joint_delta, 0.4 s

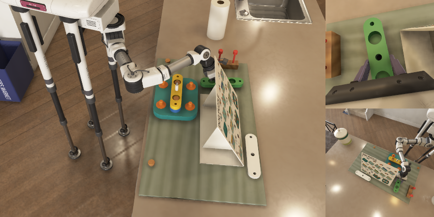R joints 56 90 -84 107 -105 70 -146, 830 16 42, 48 17 -86, 33 -94 0, 54. Torso joints 635. Base. Camera 929 -1231 1226, -21 62 -76, 95 33 1

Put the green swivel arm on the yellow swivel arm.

R489545552551539548562490 T501 B500500500
